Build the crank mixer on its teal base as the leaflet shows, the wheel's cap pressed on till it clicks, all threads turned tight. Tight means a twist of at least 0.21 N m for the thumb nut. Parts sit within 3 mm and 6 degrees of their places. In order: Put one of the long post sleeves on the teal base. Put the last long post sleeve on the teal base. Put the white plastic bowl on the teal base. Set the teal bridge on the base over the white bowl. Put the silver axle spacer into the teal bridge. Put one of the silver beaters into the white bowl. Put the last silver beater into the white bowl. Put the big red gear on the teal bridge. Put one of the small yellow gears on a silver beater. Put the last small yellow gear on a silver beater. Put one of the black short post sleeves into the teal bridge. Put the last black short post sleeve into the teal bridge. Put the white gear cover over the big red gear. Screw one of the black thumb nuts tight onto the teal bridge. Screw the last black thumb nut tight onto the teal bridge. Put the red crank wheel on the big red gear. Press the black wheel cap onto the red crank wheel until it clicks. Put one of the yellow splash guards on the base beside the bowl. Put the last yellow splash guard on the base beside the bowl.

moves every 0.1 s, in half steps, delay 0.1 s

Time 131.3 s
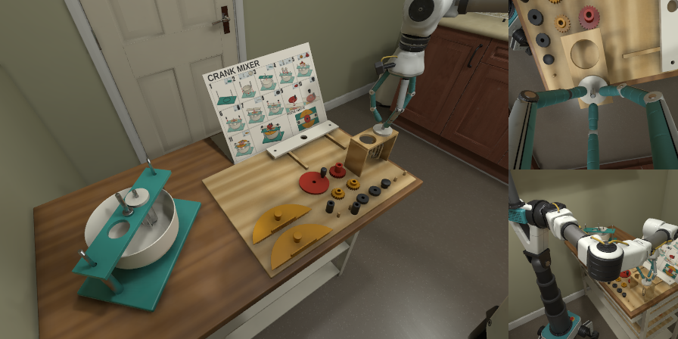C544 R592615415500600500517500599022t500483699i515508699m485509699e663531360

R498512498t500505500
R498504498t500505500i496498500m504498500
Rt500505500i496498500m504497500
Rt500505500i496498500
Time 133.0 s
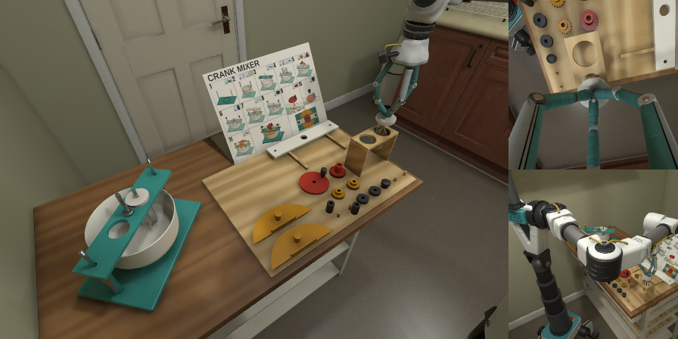C544 R592605415499600501516499599004t500493699i507504699m492505699e663531359

R480370486e486480520
R455396475498502498500
R421426460498504498500
R393456447498506498500
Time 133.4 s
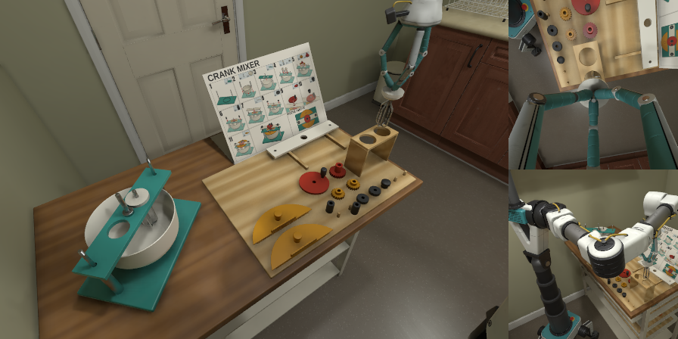C544 R588585413499600500517500599004t500493699i507504699m492505699e662528362

R376474437500508498500e440476565
R370484433500508500500
R368486431500508500500
R368486431500508502500
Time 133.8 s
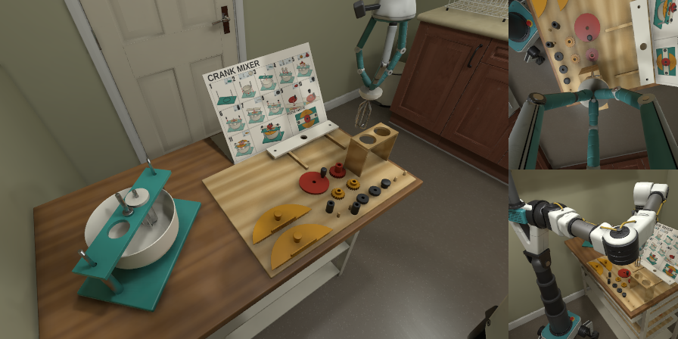C544 R566580402500600501522499598004t500493699i507504699m492505699e649523376

R368486431500508500500
R368486431500508502500
R368486431498508502500
R368486431498508502500
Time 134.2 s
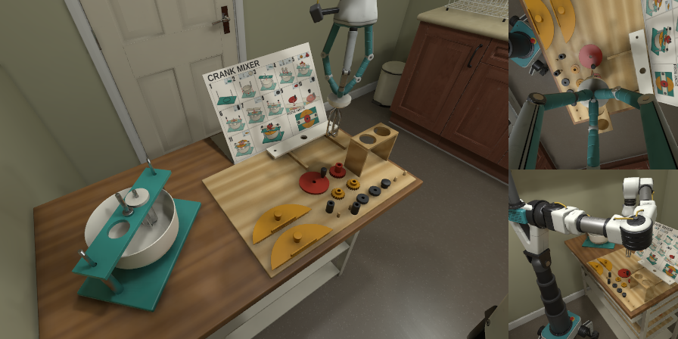C544 R546578393500600501526499597004t500493699i507504699m492505699e635523386

R370486429500508500500
R370484429500508500500
R370484429500508500500
R370484431500508502500
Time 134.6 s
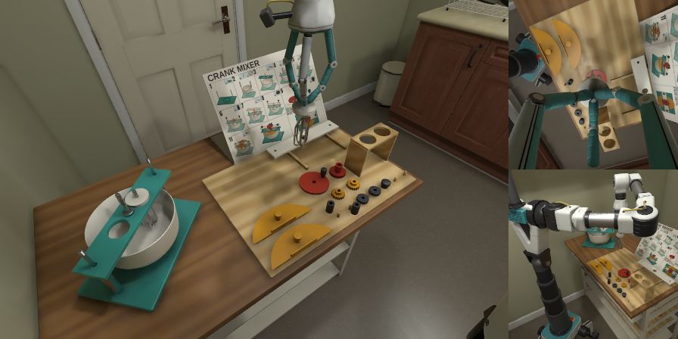C544 R521576381501600500531500595004t500493699i507504699m492505699e604524399

R372484431500508502500
R372484431500508502500
R372486431500508502500
R370486431500506502500
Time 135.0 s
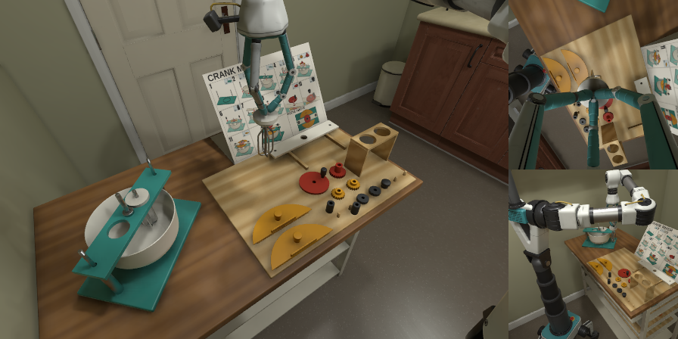C544 R502574372501600500535500594004t500493699i507504699m492505699e585524401

R370486431500506502500
R370484431502508502500
R372484431502508502500
R372484429502508502500
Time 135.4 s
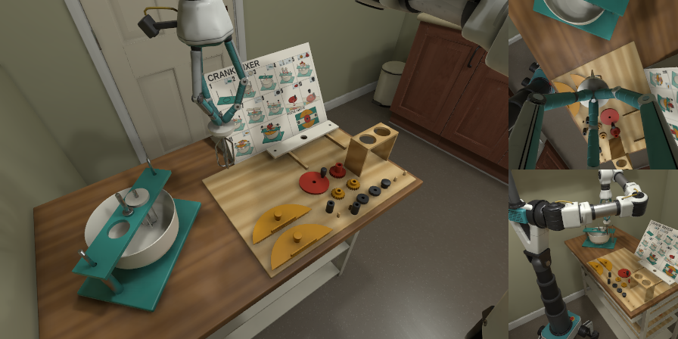C544 R477572360501600500539500592004t500493699i507504699m492505699e554523396

R372486429500508502500
R372486431500508502500e393444441
R372486431500508502500t500510496i485493494m516489492
R372482433502508502500
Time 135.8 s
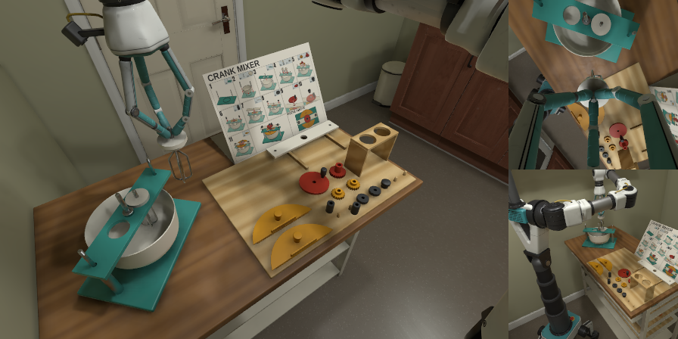C544 R458571351501600500543500590004t500493699i507504699m492505699e537521389

R372484431500508502500
R370486431500508502500
R378490435
R397498442502506504500
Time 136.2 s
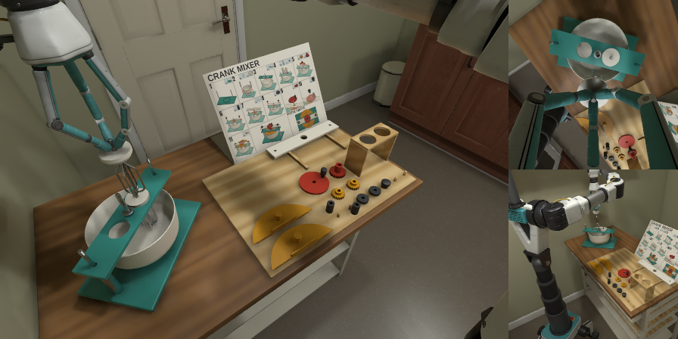C544 R436569340501600500547500588004t500492699i507505699m492504699e518514375

R425522458
R457558475
R482596490500502502500
R496624498
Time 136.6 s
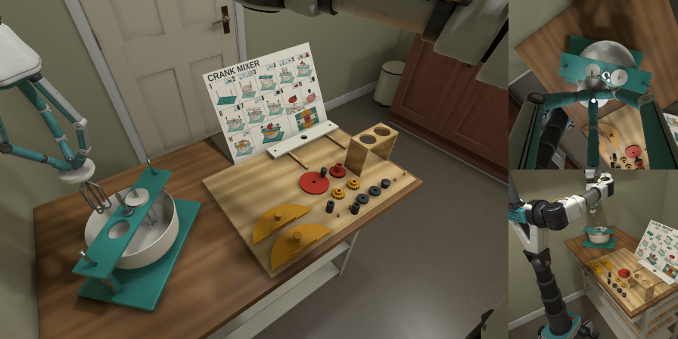C544 R423576334500600500549499587004t500492699i507505699m492504699e507516362

R502636498
R502642496
R502628496m516491492
R502606496
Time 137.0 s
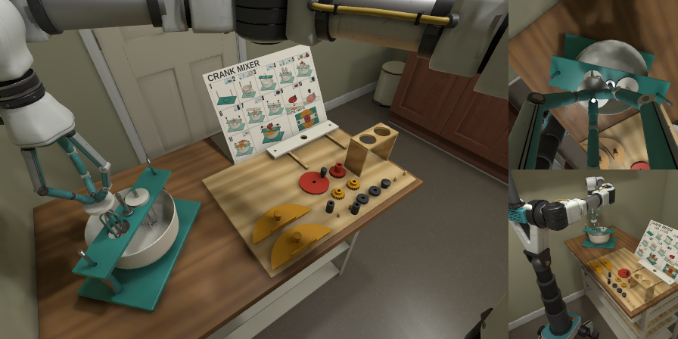C544 R423597334500600500549500587004t500492699i507505699m492504699e507525363

R502572498
R502538496
hold
hold
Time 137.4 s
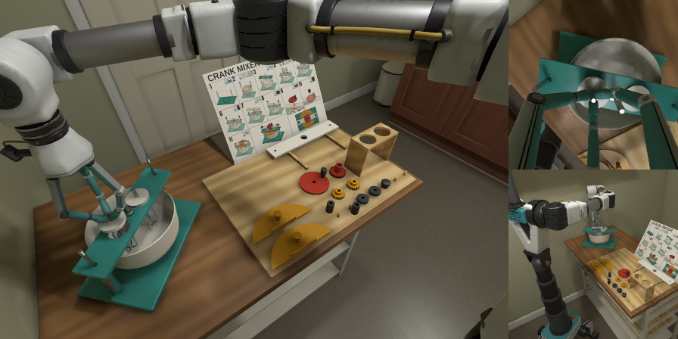C544 R423609334500600500549500587004t500493699i507505699m492505699e507532363

hold
hold
hold
R504496498
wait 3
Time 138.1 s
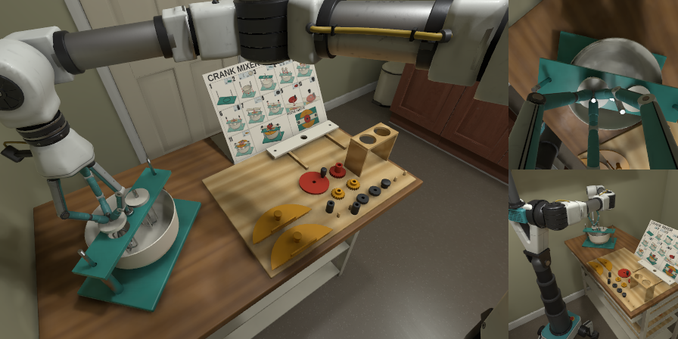C544 R423609334500600500549500587004t500493699i507505699m492505699e508533363

R502498496
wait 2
R504500496
R504504496
R504508496i486492494
R502510496
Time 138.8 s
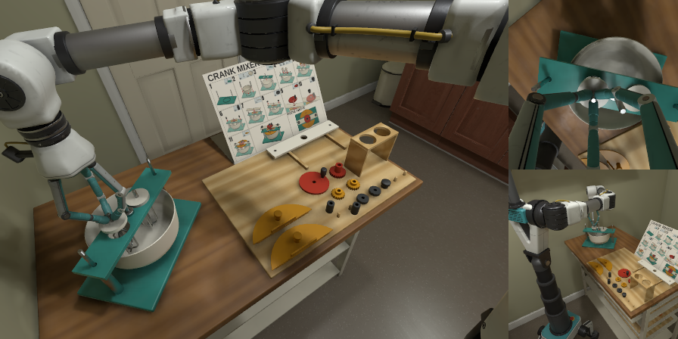C544 R423609334500600500549500587004t500493699i507505699m492505699e508533364

R502512496
R502512496
R502512498
R502512498
